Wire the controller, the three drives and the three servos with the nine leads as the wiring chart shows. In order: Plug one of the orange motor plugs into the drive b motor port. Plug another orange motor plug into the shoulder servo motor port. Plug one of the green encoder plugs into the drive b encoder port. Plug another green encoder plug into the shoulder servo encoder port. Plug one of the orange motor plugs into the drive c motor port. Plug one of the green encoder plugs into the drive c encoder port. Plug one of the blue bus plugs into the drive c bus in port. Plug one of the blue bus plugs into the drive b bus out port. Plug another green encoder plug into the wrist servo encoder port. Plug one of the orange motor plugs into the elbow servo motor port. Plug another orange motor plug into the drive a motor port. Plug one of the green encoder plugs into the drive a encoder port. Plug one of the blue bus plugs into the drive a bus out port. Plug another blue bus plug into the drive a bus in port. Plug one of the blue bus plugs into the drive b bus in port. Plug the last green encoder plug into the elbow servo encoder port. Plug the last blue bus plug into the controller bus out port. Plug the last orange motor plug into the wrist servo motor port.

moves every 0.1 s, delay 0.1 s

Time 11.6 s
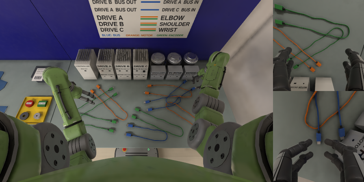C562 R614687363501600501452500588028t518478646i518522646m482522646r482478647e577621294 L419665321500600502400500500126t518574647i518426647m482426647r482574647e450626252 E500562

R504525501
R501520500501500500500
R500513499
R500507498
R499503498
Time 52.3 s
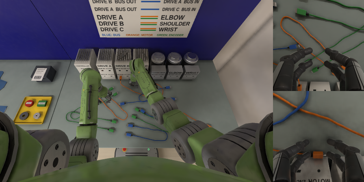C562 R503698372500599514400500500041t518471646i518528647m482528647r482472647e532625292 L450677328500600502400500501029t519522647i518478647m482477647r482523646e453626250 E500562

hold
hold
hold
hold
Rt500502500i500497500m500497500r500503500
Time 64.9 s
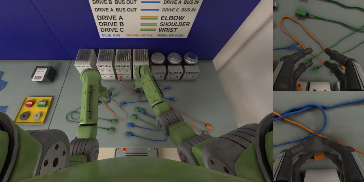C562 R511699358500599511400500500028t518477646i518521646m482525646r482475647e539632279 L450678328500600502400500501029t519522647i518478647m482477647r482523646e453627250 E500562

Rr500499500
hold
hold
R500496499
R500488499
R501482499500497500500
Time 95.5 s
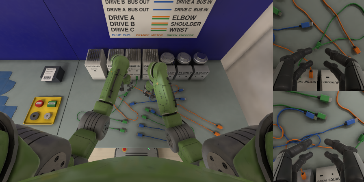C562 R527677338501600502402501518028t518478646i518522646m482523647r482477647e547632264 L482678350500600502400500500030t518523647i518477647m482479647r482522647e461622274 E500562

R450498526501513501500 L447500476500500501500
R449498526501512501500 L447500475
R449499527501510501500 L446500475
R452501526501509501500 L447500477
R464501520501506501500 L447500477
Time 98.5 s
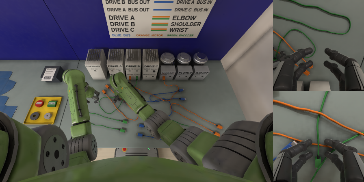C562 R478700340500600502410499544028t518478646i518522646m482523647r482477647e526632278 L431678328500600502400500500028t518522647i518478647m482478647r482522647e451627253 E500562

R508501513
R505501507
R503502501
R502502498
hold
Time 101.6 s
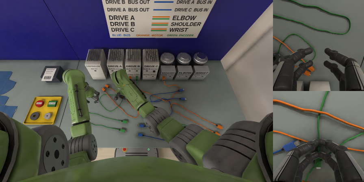C562 R480700344500600502410499544000t518497646i518505647m482504645r482494645e526631281 L431678328500600502400500500028t518522647i518478647m482478647r482522647e451627253 E500562

R502498496i500462472m500466476r500534476
R501493494t500527482i500461471m500465475r500535475
R500491488500505500500t500528481i500460470m500464474r500536474
R499492482500511500500t500529480i500459469m500464472r500537473
R500495481500512499500i500458468m500463471r500538472
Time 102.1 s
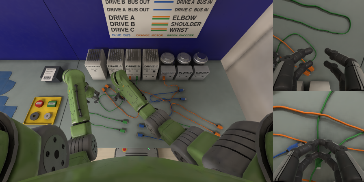C562 R480697340500600502413499549000t518497646i518506647m482504645r482494645e527632278 L431678328500600502400500500028t518522647i518478647m482478647r482522647e451627252 E500562

R501498485500510500500t500530479i500458467m500462470r500539471
R501499492t500531478i500457465m500461468r500540469
R500500497500501500500
hold
hold
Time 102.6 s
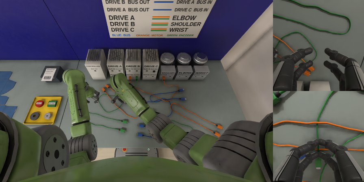C562 R479696335501600502419499559000t518497646i518506647m482504645r482494646e528634274 L430677328500600502400500500028t518522647i518478647m482478647r482522647e451627253 E500562

R501499499
hold
R503499501500503500500
R509498506500509500500
R514498510500515500500
R517498513500522500500
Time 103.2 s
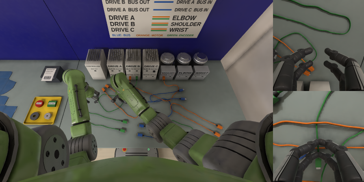C562 R481696336501600502423500564000t518497646i518506647m482504645r482494646e528633275 L431678328500600502400500500028t518522647i518478647m482478647r482522647e451627253 E500562

R518497514500527500500
R518497513501529500500
R519499510501529500500
R521500508500528500500
R522502507500525500500
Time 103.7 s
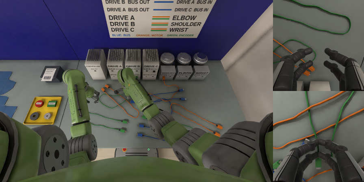C562 R490696343502600501462499592000t518497646i518506647m482504645r482494646e531634277 L431678328500600502400500500028t518522647i518478647m482478647r482522647e451627253 E500562

R520506506500517500500
R515509503500510499500
R508508501
R502506500
hold
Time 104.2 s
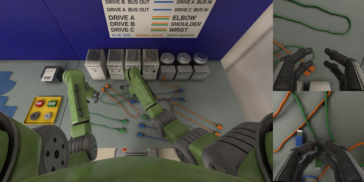C562 R499699346503600500490500599000t518497646i518506647m482504645r482494646e534635278 L430678328500600502400500500028t518522647i518478647m482478647r482522647e451627253 E500562

Rt501529480i500460469m500464472r500537472
Rt501531478i500457465m500461468r500540468
hold
Rt501529480i500459468m500463471r500538471
Rt501514490i500475483m500478485r500523485
R500500499t501493498i500502497m500504498r500497498
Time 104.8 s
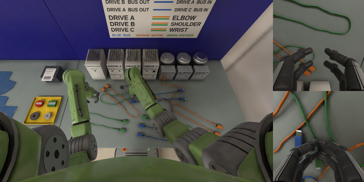C562 R499699347503600500490500599000t518497646i518506647m482504645r482494646e534635279 L430678328500600502400500500028t518522647i518478647m482478647r482522647e451627253 E500562

Rt501482500i500516500m500518501r500484501
R500499499t500481501i500517501m500520501r500481501
R501498498t500486502r500480503
R501499498t500492501m500507501r500492501
Rt500496501r500499501
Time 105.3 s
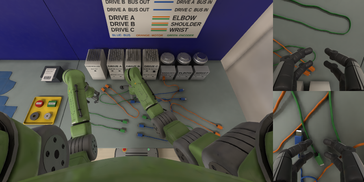C562 R499699346503600500490500599027t518478646i518521646m482522646r482476646e534635278 L431678328500600502400500500028t518522647i518478647m482478647r482522647e451627253 E500562

Ri500499500m500501500r500501500
Rt500506499i500491498m500493498r500508498
R501499499t500512496i500483494m500485495r500516494
R504498498500495501500t500516495i500480492m500480493r500520493
R507497497500489501500t500510497i500488496m500488496r500512496
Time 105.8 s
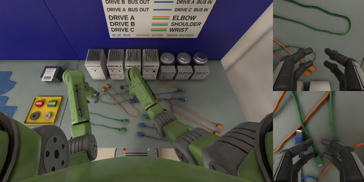C562 R499699346503600500490500599018t518481646i518515645m482518645r482482645e534635278 L430678328500600502400500500028t518522647i518478647m482478647r482522647e451627253 E500562

R509498496500487500500t500491503i500514505m500511504r500489504
R501499499500500500500t500488504
hold
hold
Ri500503500
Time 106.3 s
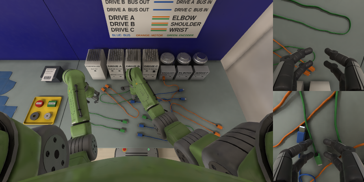C562 R500699346502600500482500598024t518479646i518519646m482520646r482480646e535635277 L430677328500600502400500500028t518522647i518478647m482478647r482522647e451627253 E500562

hold
Ri500499500
Rt500505500i500495500m500495500r500504500
hold
Rt500505500i500495500r500504500
Rt500505500i500495500m500495500r500504500
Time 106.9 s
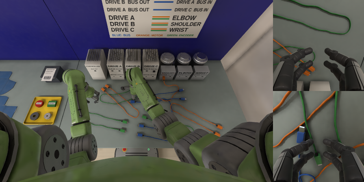C562 R500699346502600500482500598020t518482647i518518647m482518646r482481646e535635277 L430678328500600502400500500028t518522647i518478647m482478647r482522647e451627253 E500562

Rt500505500i500495500m500495500r500504500
Rt500505500i500495500r500504500
Rt500505500i500495500m500495500r500504500
Rt500505500i500495500m500495500r500504500
Rt500505500i500495500m500495500r500504500
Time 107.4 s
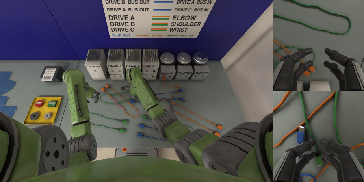C562 R500699346502600500482500598007t518488647i518512647m482513646r482486646e535635277 L430678328500600502400500500028t518522647i518478647m482478647r482522647e451627253 E500562

Rt500505500i500495500m500495500r500505500
Rt500505500i500495500m500495500r500505500
Rt500505500i500494500m500495500r500505500
Rt500506500i500493499m500495500r500505500
Rt500506499i500493499m500497500r500505500
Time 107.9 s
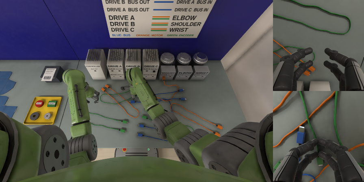C562 R500699346502600500482500598000t518494648i518507648m482506647r482492647e535635277 L430678328500600502400500500028t518522647i518478647m482478647r482522647e451627253 E500562

Rm500500499r500506500
Rt500510495i500486493m500490495r500509495
Rr500509495
Rt500511495i500484493m500487495r500510495
Rt500511495i500483492m500486494r500511495
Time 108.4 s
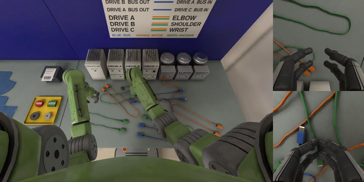C562 R500698346502600500482500598000t518496648i518507648m482506647r482495647e535635277 L430678328500600502400500500028t518522647i518478647m482478647r482522647e451627253 E500562

hold
Rt500509496i500485494m500489496r500510496
Rt500510495i500484493m500488495r500511495
Rt500501499i500497498m500499500r500501500
Rt500500499m500499499
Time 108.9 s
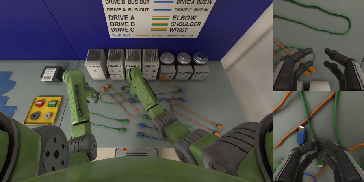C562 R500698346502600500482500598000t518496648i518507649m482505647r482494647e535635277 L430678328500600502400500500028t518522647i518478647m482478647r482522647e451627253 E500562

Rt500511495i500483492m500487494r500512494
Rt500510496i500485494m500489495r500510495
Rt500511496i500485494m500489495r500510495
Rt500511495i500484493m500487494r500511495
Rt500512495i500482492m500486494r500513494
Rt500513494i500481491m500485493r500514493
Rt500501499i500497498m500499499r500501500
Rt500498499i500500498m500502499r500498500
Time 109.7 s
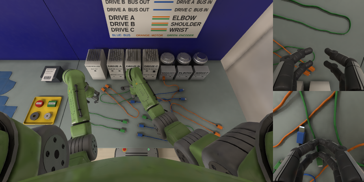C562 R500698346502600500482500598000t518496648i518507649m482505647r482494647e535635277 L430678328500600502400500500028t518522647i518478647m482478647r482522647e451627253 E500562

R501499499t500490499i500508498m500510500r500491500
Rt500484499i500513499m500516500r500485500
R500498499t500485499i500514499m500515500r500486500
hold
Rt500496500
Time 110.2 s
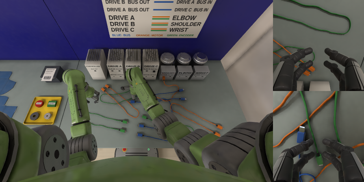C562 R500698346502600500482500598023t518480647i518519647m482519647r482481647e535635277 L430678328500600502400500500028t518522647i518478647m482478647r482522647e451627253 E500562

hold
hold
R506500500500495500500
R511501500500490500500
R512502500500489500500
R511503499500491500500
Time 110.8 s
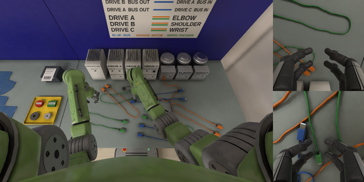C562 R501698346502600500477500597029t518478647i518522646m482522647r482478647e536635277 L431678328500600502400500500028t518522647i518478647m482478647r482522647e451627253 E500562

R507503499500494500500
R503503499
hold
hold
Rt500503500i500498501m500497500r500503500
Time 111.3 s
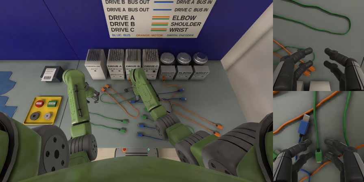C562 R505700346502600500465500594029t518478647i518522646m482522647r482478647e537636276 L430678328500600502400500500028t518522647i518478647m482478647r482522647e451627253 E500562

Rt500505500i500496501m500495500r500506500
Rt500505500i500496500m500495500
Rt500505500i500494500m500495500r500506500
Rt500505500i500494500m500495500r500506500
R501501499t500505500i500495500m500495500r500506500
Rt500505500i500495500m500499500r500501500
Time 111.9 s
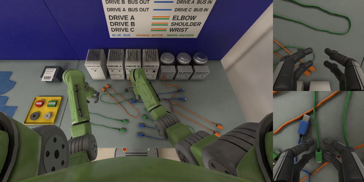C562 R505700346502600501466500594017t518484647i518517647m482516647r482485647e537636276 L430678328500600502400500500028t518522647i518478647m482478647r482522647e451627253 E500562

Rt500505500i500495500
Rt500505500i500495500r500500499
Rt500505500i500495500
Rt500505500i500495500
Rt500505500i500495500
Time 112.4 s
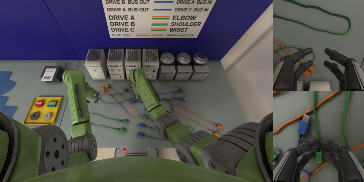C562 R505700346502600500466500594003t518492647i518510647m482516647r482485647e537636276 L430678328500600502400500500028t518522647i518478647m482478647r482522647e451627253 E500562

Rt500506500i500494500
Rt500507499i500493499
Rt500507497i500491497m500492498r500507498
Rt500520489i500473485m500474488r500526488
Rt500531479i500458470m500459474r500540475
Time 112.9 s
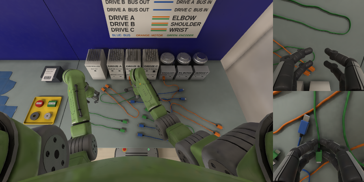C562 R505700347502600500466500594000t518493649i518510648m482516647r482485647e537636277 L430678328500600502400500500028t518522647i518478647m482478647r482522647e451627253 E500562

Rt500535475i500454463m500455468r500544468
Ri500456465r500543469
Rt500532477
R500499499
R501491499i500458466
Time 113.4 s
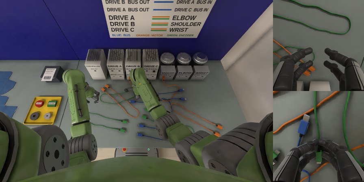C562 R505700346502600500466500594000t518497647i518506646m482513646r482487646e537636276 L430678328500600502400500500028t518522647i518478647m482478647r482522647e451627253 E500562

R503482500
R516476503501495500500
R530474504500489501500
R538479504499484501500
R541486505499480501500
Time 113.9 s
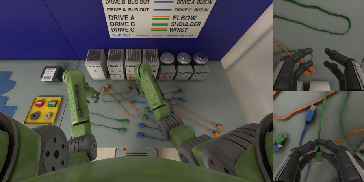C562 R514689348501600501455499590000t518496647i518506646m482513646r482487646e540635275 L431678328500600502400500500028t518522647i518478647m482478647r482522647e451627253 E500562

R540492504499477501500
R539494503499476501500
R538496501498476501500
R537497501498475500500
R537499500498475500500
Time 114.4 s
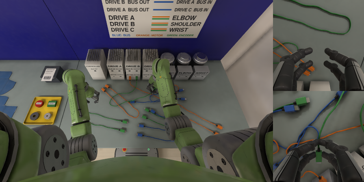C562 R534686350498600498422499562000t518496647i518506646m482513646r482487646e547634275 L430678328500600502400500500028t518522647i518478647m482478647r482522647e451627253 E500562

R537499501499476500500
R538499504499476500500
R538499506498476500500
R538500512498477500500
R536503519499479500500
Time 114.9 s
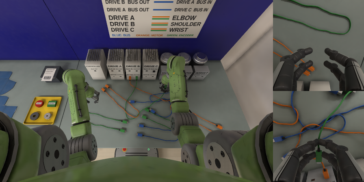C562 R553686352498600495403500525000t519497647i518506646m482513646r482487646e552631278 L430677328500600502400500500028t518522647i518478647m482478647r482522647e451627253 E500562

R529504526499484500500
R521505529499490499500
R513504524500495499500
R507502515
R502500506
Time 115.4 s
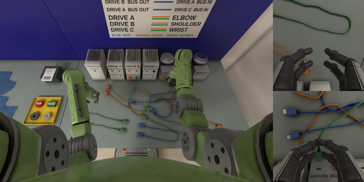C562 R567689365500600491400499500000t519497647i518506646m482513646r482487646e558624292 L430678328500600502400500500028t518522647i518478647m482478647r482522647e451627252 E500562

hold
hold
R500499499501500500500
hold
hold
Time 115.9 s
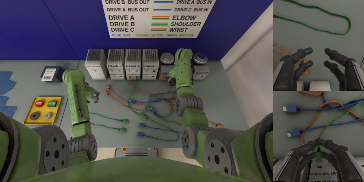C562 R568688366500600493400500500000t519497647i518506646m482513646r482487646e558623294 L430677328500600502400500500028t518522647i518478647m482478647r482522647e451627253 E500562

hold
R499499503
R498499507
R499500508
R500502507
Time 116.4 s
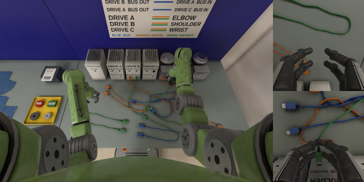C562 R567689369500600493400500500000t519497647i518506646m482513646r482487646e558623296 L430677328500600502400500500028t518522647i518478647m482478647r482522647e451627253 E500562

R500502505
R500501503
R500500503
R500499503
R500498503
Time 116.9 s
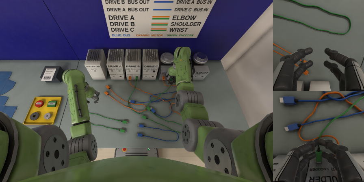C562 R567690371500600492400500500000t519497647i518506646m482513646r482487646e558621299 L430677328500600502400500500028t518522647i518478647m482478647r482522647e451627252 E500562

R500498504
R500498505
R501498505
R501498506
R501498507
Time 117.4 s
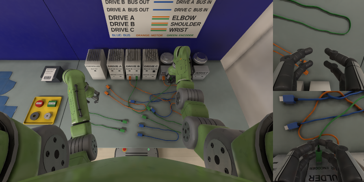C562 R567690373500600492400500500000t519497647i518506646m482513646r482487646e558620302 L430677328500600502400500500028t518522647i518478647m482478647r482522647e451627253 E500562

R500497508
R500498507
hold
hold
R500497501
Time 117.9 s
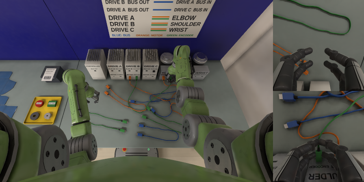C562 R567690374500600492400500500000t519497647i518506646m482513646r482487646e558619304 L430677328500600503400500500028t518522647i518478647m482478647r482522647e451627254 E500562

R500497498
R500497498
R500497498
hold
hold
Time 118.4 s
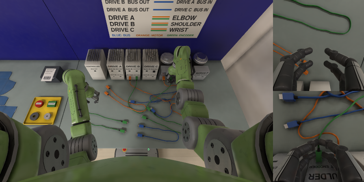C562 R567690373500600492400500500000t519497647i518506646m482513646r482487646e558620301 L430678327500600502400500500028t518522647i518478647m482478647r482522647e451627252 E500562

hold
hold
R500499499
hold
hold
hold
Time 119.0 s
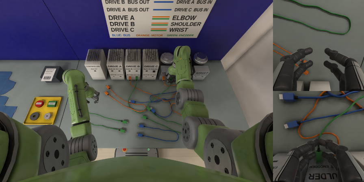C562 R567690373500600493400500500000t518497647i518506646m482513646r482487646e558620301 L430677327500600502400500500028t518522647i518478647m482478647r482522647e451627252 E500562

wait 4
Rt500531478i500458467m500457470r500543470
Rt500521486i500469479m500467480r500533480
Rt500499496i500494494m500489494r500510494
Rt500483500i500514500m500507500r500493500
Rt500481500i500518501m500509500r500490500
R500499499t500485502i500521503m500510501r500490501
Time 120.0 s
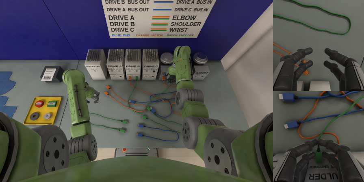C562 R567690373500600493400500500005t518488645i518509644m482516646r482485646e558620301 L430678327500600502400500500028t518522647i518478647m482478647r482522647e451627252 E500562

Rt500494501i500510502m500506501r500493501
Ri500503500m500502500r500498500
R500498498i500498500
R500489493m500499500r500501500
R500480486500501500500i500499500
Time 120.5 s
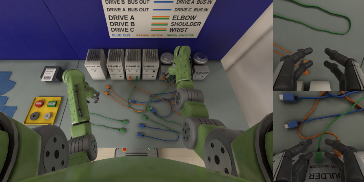C562 R567689373500600493400500500029t518478647i518523647m482523646r482477646e558620301 L430678328500600502400500500028t518522647i518478647m482478647r482522647e451627252 E500562

R503476470500504500500
R507477456500508500500
R517484452500514500500
R527492456500520500500
R531498462499524500500
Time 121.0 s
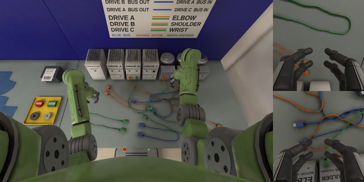C562 R573679354499600495401500516028t518478647i518522647m482522647r482478646e559626284 L430677328500600502400500500028t518522647i518478647m482478647r482522647e451627253 E500562

R532501466499526500500
R533502468500527499500
R531501469500528499500
R530500469500528499500
R529501469500528499500
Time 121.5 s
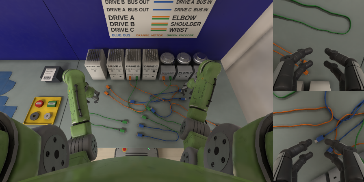C562 R588679338497600497418499557028t518478647i518522647m482522647r482478646e561631270 L430678328500600502400500500028t518522647i518478647m482478647r482522647e451627253 E500562

R529501470500528499500
R529501472500528499500
R529501472500528498500
R529500472500528498500
R528500471500528499500
